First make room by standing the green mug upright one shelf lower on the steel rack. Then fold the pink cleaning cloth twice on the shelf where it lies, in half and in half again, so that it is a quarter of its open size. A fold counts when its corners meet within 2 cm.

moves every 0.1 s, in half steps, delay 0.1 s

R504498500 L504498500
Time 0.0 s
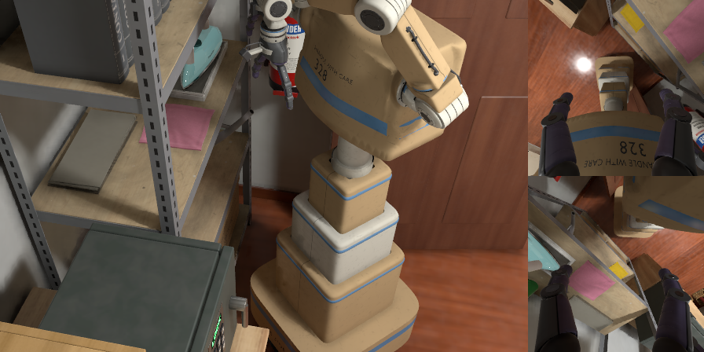C544 R505741622500600500555500417126t500426646i500574647e480674673 L509737567500600500445500583126t500575646i500426647e565665541

L504496497
L502490486501498503500
L500480467501496507500
L500468445502494510500
L501460425505492513500
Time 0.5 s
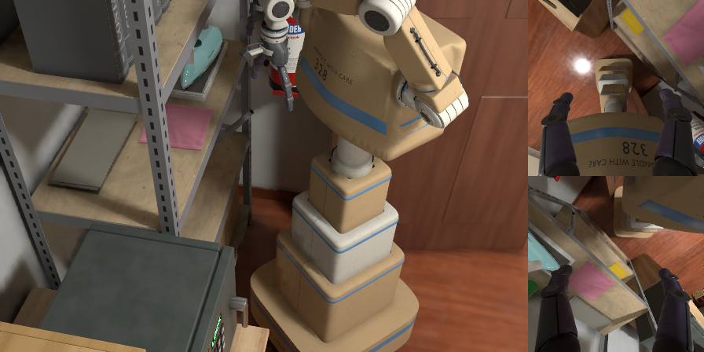C544 R505741622500600500555499417126t500426646i500574647e480674673 L509734562497600500443498582126t500575646i500426647e567664538

L505456407506490516500e537486433
L513452386506488516500
L523456374506486516500
L537464364506484516500e568502411
L549476362506484516500
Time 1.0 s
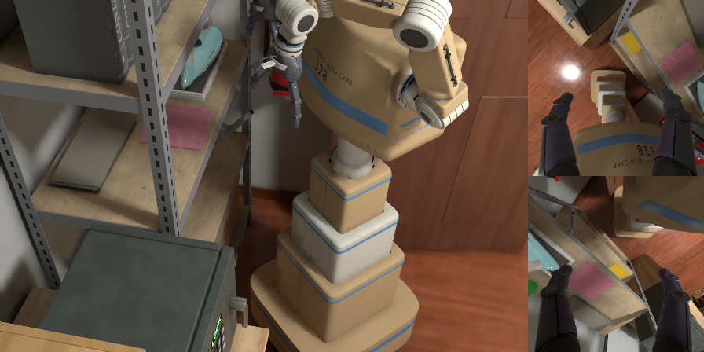C544 R505741622500600500555499417126t500426646i500574647e480674673 L511723532482598505436484575126t500575646i500426647e580660519

L558490366506484514500e579522410
L568504373507486512500
L573518386506488510500
L575530401507488508500e577554428
L574540416508490506500
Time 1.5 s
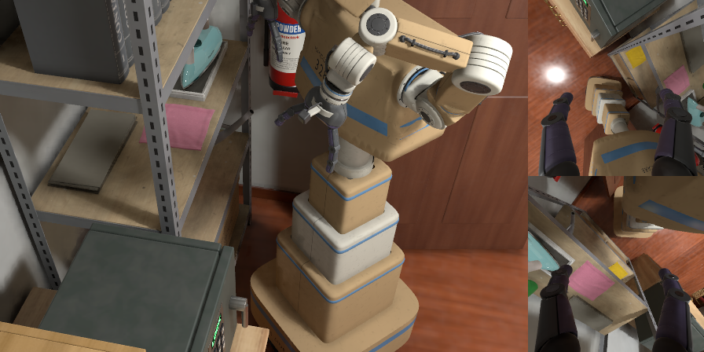C544 R505741622500600500555500417126t500426646i500574647e480674673 L528724498468594510429469564126t500575646i500426647e604668493

R502498501 L568546433507492503500
L557544452505496503500
L547540467505496503500
L536530480505498503500
L526522488
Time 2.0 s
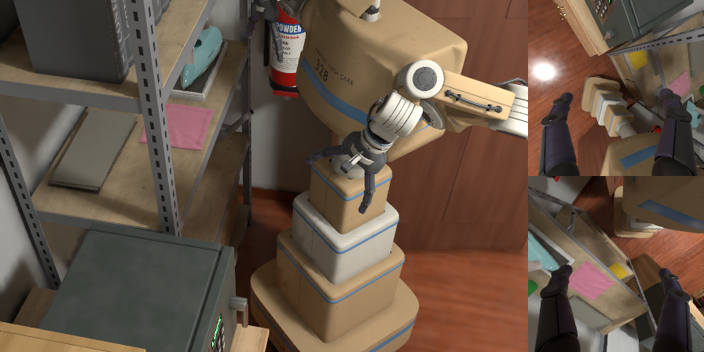C544 R505741621500600500555500417126t500426646i500574647e480674673 L543736482463592515428461557126t500575646i500426647e621684480

L512510497
L505504503
L501498503
L501496503
hold
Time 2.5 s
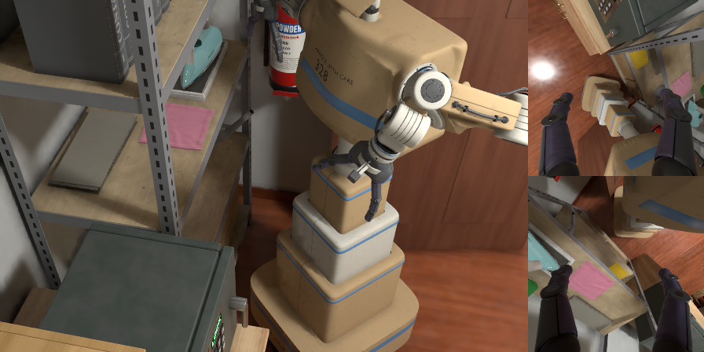C544 R505741621500600500555500417126t500426646i500574647e480674673 L546738481463591516428461557126t500575646i500426647e625688478

hold
hold
L502496505
L502494505
hold
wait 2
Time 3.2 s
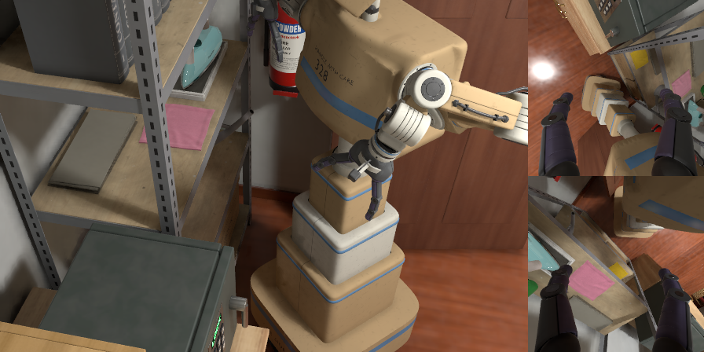C544 R505741621500600500555500417126t500426646i500574647e480674673 L546738481463591516428461557126t500575646i500426647e625687479

R497492492500496500500e509490495
R490484480500492500500
R484476468500488500500e520474476
R482472456499486502500e531466473
R478472440499486502500e537462456
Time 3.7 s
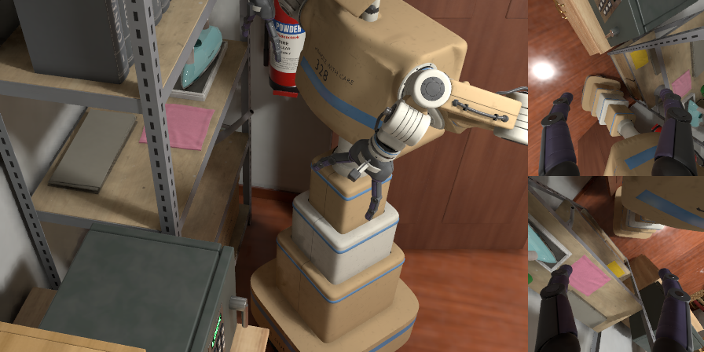C544 R502738616501600500561500421126t500426646i500574647e482671670 L546738481463591516428461557126t500575646i500426647e625687479

R474474425499488502500e536464440
R477484415495498502500
R482496413493508501500
R487504412491518500500
R493506414487524500500
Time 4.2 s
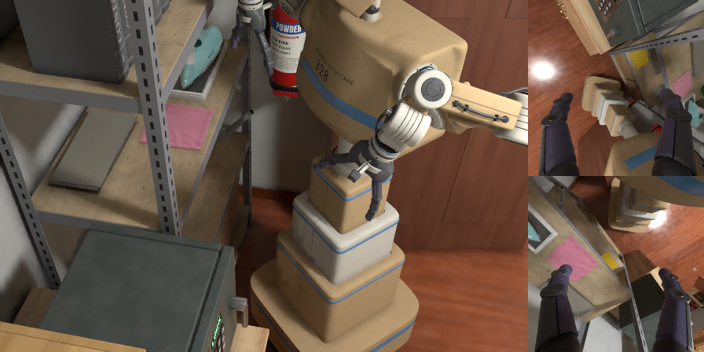C544 R496734596501600499564498423126t500426646i500574647e489664654 L546738481463591516428461557126t500575646i500426647e625687479

R496508420485526499500
R499508424483526498500
R500510422483526498500e498514453
R500512422483528498500
R501516420483528498500
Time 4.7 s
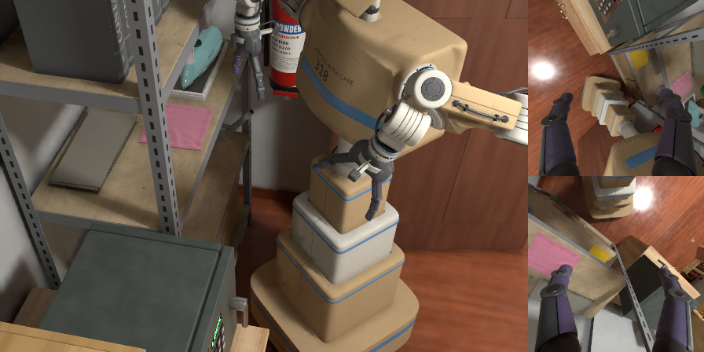C544 R494737570500599486541487410126t500426646i500574647e489667638 L546738481463591516428461557126t500575646i500426647e625687479

R500520418485528499500
R500528418485528499500
R503536421483526498500
R505540425483526498500
R505546425483528498500
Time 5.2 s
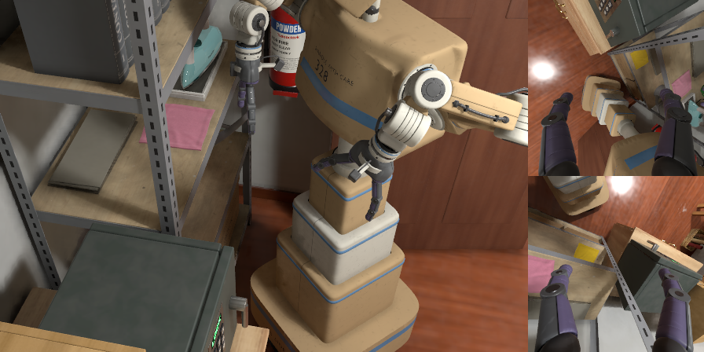C544 R494745547496596474517475405126t500426646i500574647e489674622 L546738481463591516428461557126t500575646i500426647e625687479

R507552426483528498500
R509552431483526498500
R508548442485522499500
R507540454487518500500
R507532468489516499500
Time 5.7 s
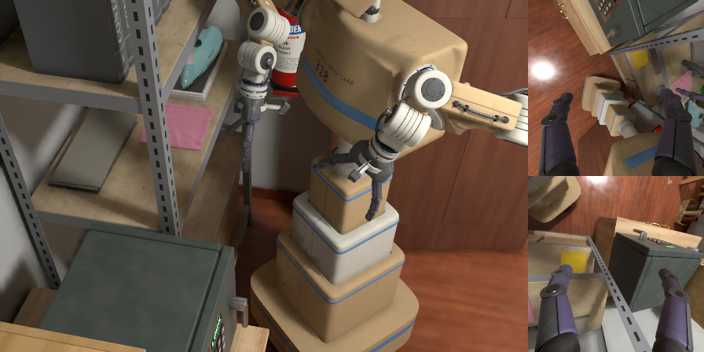C544 R494757529490593464497464407126t500426646i500574647e491685608 L546738481463591516428461557126t500575646i500426647e625687479

R508520479494512499500
R504510491496506500500
hold
R503498504
hold
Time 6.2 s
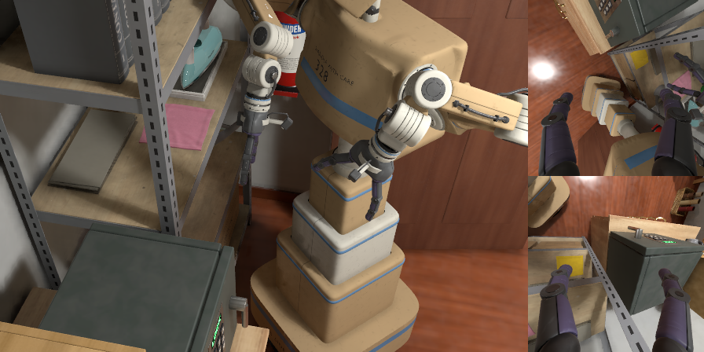C544 R495763523487591461488459409126t500426646i500574647e492689603 L546738481463591516428461557126t500575646i500426647e625687479

hold
hold
R502496505
R501496507
R501496507
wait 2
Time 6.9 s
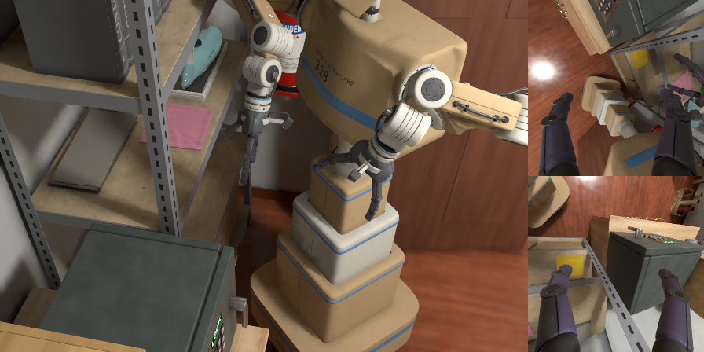C544 R495763523487591461488459409126t500426646i500574647e492689604 L546738481463591516428461557126t500575646i500426647e625687479

hold
R501504503e498518495 L500504504e492520489
R501516503e489544490 L500516504e485544480
R498532504e486566489 L501532503e486556482
R498544504e486576487 L501544503e494554490
R500548504e490574489 L500546504e498550495
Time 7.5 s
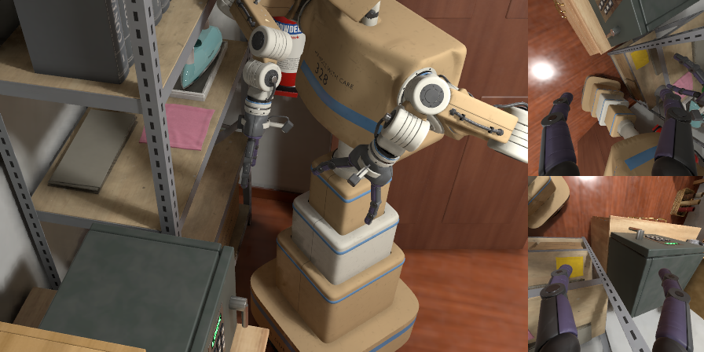C544 R495767523487591461488459409126t500426646i500574647e490697602 L546743481463591516428461557126t500575646i500426647e623695476

R503542504500500500500e494564490 L502540505e497544496
R502536505e498558490 L502536505e498540499
R502538505e498560490 L500538504e498542499
R501538503e499558493 L500538504e496540498
R501538503e500556491 L501536503e498540499
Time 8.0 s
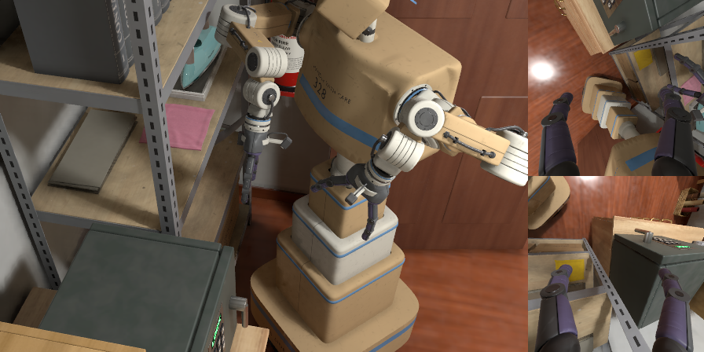C544 R495780523487591461488459409126t500426646i500574647e487716601 L546755481463591516428461557126t500575646i500426647e623708475

R501538503e500560491 L501538503e498542499
R502530505e502552492 L500530504e496536500
R502516505e503534495 L502516505e495524502
hold
hold
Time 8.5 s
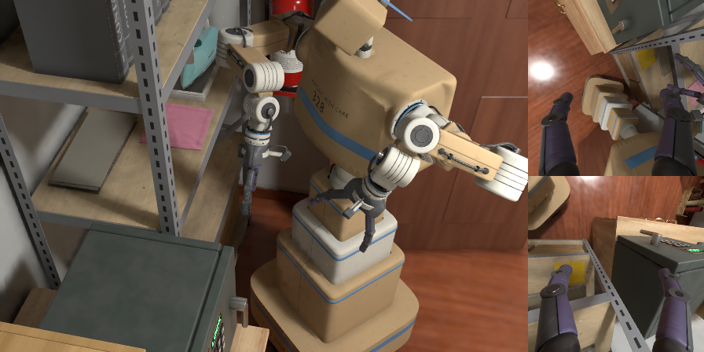C544 R495788523488591461488460409126t500426646i500574647e486729599 L546764481463591516428461557126t500575646i500426647e623718475

hold
R501500503
hold
R501500503
R505502498496498498500
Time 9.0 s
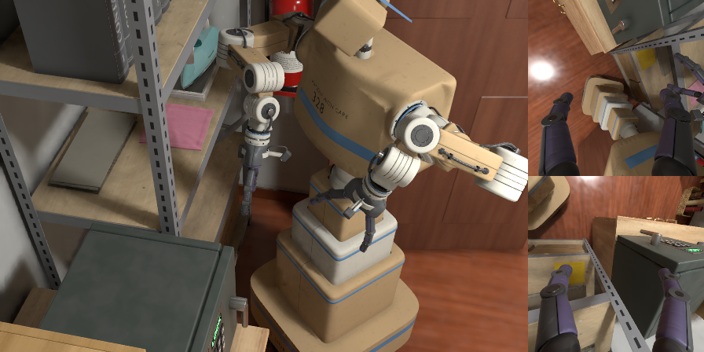C544 R495789523487591461488459409126t500426646i500574647e486729599 L546764481463591516428461557126t500575646i500426647e623718475

R514510489493496497500
R526518479486496491500
R537522469481494489500e486550498
R547522463475494483500
R555520455468498478500e480578499
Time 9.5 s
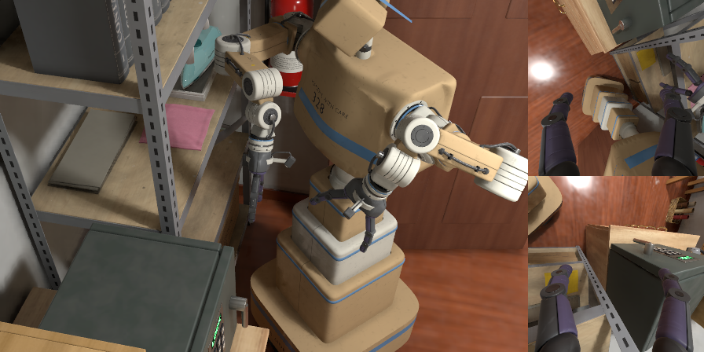C544 R501793518494588452489452413126t500426646i500574647e484736599 L546764481463591516428461557126t500575646i500426647e622718475

R558512455464504474500e483592503
R555504455459512469500e484602510
R545494462457520464500e489612517
R527484471460530458500e499618524
R503486484463542453500e508628533
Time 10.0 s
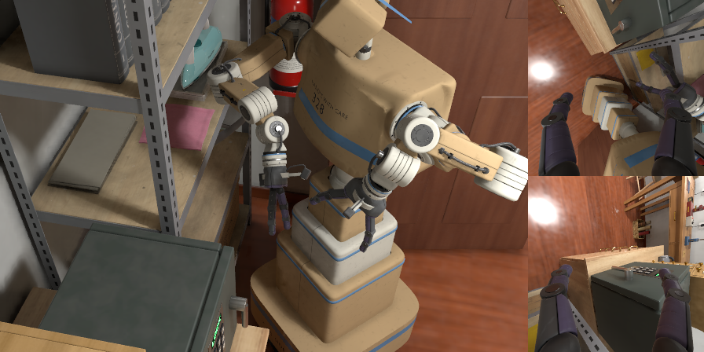C544 R515795504509567426468432434126t500425646i500574647e480760600 L546764481463591516428461557126t500575646i500426647e623717476

R477490498469550454500e517624539
R454502518476558453500e528622547
R434518539484564450500e538618554
R425538559494568448500e545606559
R423558576502568450500e551592560
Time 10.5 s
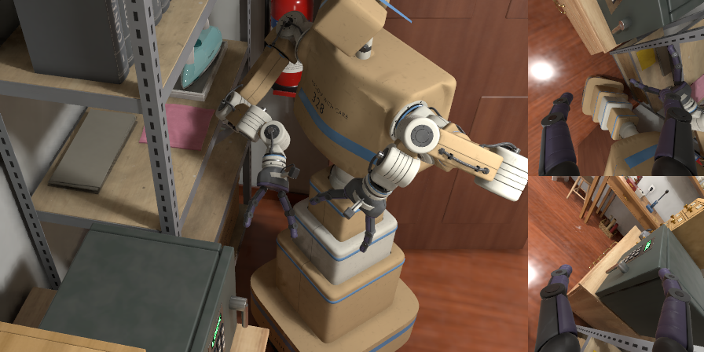C544 R507795505492545411418447480126t500425646i500574647e487793611 L546764481463591516428461557126t500575646i500426647e623718475

R430574590510566452500
R443582599516558457500
R456584605520554459500
R473580602520548463500e545542553
R487568591519540469500
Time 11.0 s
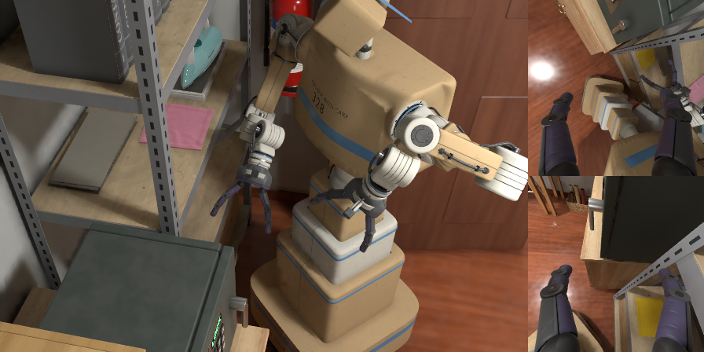C544 R490813527470561426405484525126t500425646i500574647e503814627 L546764481463591516428461557126t500575646i500426647e623718475

R495556580517530475500
R499536557513520482500
R500522536510514489500
R501508516
R500500504
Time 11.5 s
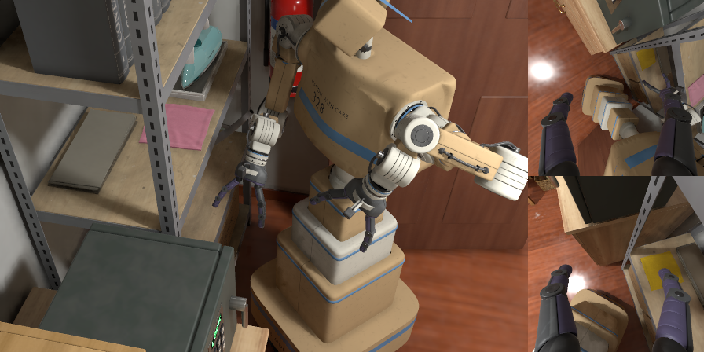C544 R488830548469579446414501551126t500425646i500574647e511820636 L546764481463591516428461557126t500575646i500426647e623718475

hold
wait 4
R499496502
hold
hold
hold
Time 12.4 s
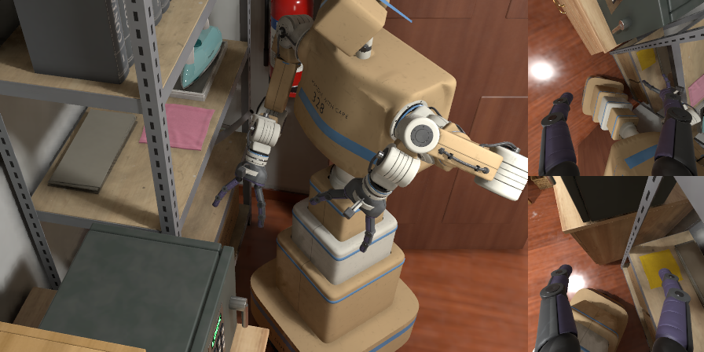C544 R487830548469579447414501552126t500425646i500574647e511820636 L546764481463591516428461557126t500575646i500426647e623718475

R501494503e493494501 L500492504
R501486503e490486502 L501484503e498490499
R501478503e493478501 L501476503e498482499
R501470503e493470501 L500470504e498472499
R501462503e496462500 L500460504e500464500
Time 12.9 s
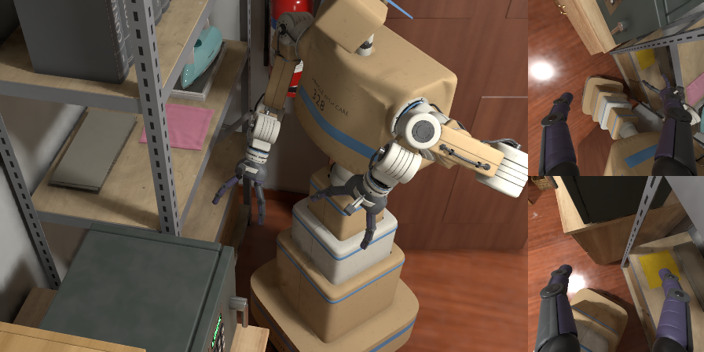C544 R487827548469579447415501552126t500425646i500574647e509817636 L546761481463591516428461557126t500575646i500426647e622715475

R499452502e497456496 L501452503e497458501
R501448503e496456494 L501448503e496454503
R501448503e498456495 L500448504e496454503
R501456503e499458497 L500454504e497458501
R501460503e498458499 L500458504e500462500
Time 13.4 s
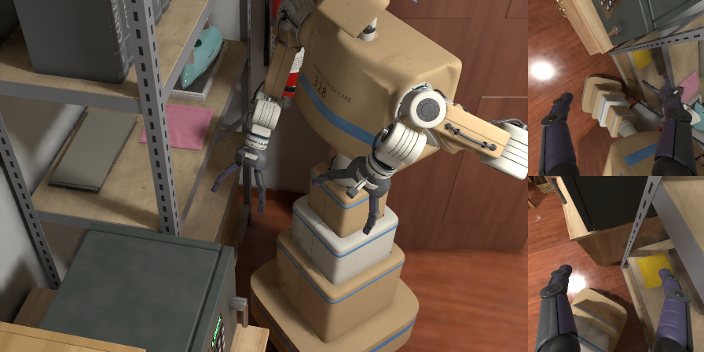C544 R487814548469579447414501552126t500425646i500574647e508806636 L546748481463591516428461557126t500575646i500426647e622703476

R501456503e496456498 L501456503e500460500
R501456503e498458499 L501456503e500460500
R501458503e498458499 L500458504e500460500
R501458503e498458499 L500458504e498460499
R498458504e498458499 L501458503e498462499
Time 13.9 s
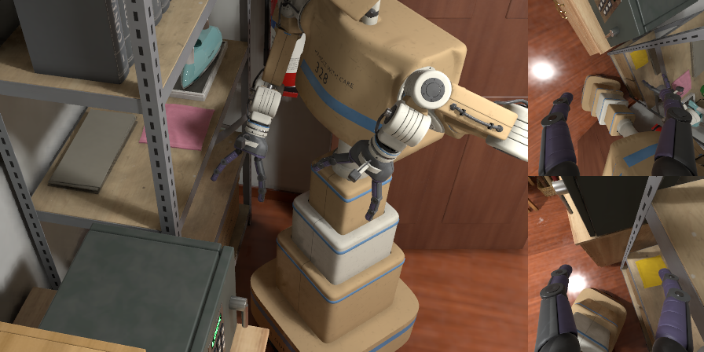C544 R487803548469579447415501552126t500425646i500574647e508795636 L546737481463591516428461557126t500575646i500426647e622692476

R500458504e499458497 L501456503e500460500
R501458503e499458497 L502456505e500460500
R501458503e498458499 L502458505e500462500
R501458503e499460497 L501458503e498462499
R501460503e501460498 L501458503e498462499
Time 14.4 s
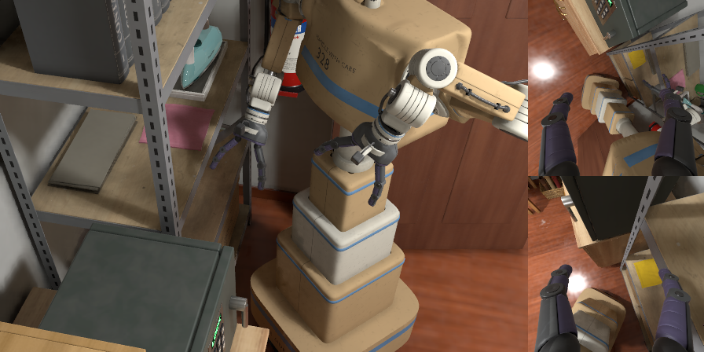C544 R487792548469579447414501552126t500425646i500574647e507783636 L546726481463591516428461557126t500575646i500426647e622681476

R501458503e499458497 L500458504e498460499
R500456504e498458499 L500456504e498460499
R500458504e499458497 L500456504e498460499
R501458503e499458497 L500458504e498460499
R501458503e499458497 L501458503e498460499
